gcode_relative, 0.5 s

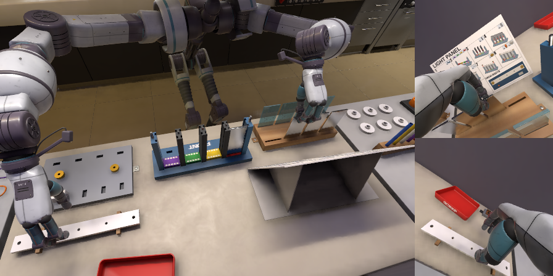R 821 -722 101, 3 0 -100, 98 -18 3, 59, tips 22 19 153, 30 98 155, 5 98 154. L 783 85 132, 4 -1 -100, -98 17 -4, 0, tips 22 -47 153, 30 -67 155, 6 -68 154. Camera 1136 -459 669, -57 27 -78, 40 91 2

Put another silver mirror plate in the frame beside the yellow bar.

T1 G91 G1 X0.0 Y0.0 Z0.0 A0.0 B0.0 C0.0 S59.2
T2 G91 G1 X1.0 Y-0.9 Z42.4 A0.0 B0.0 C0.0 S0.0
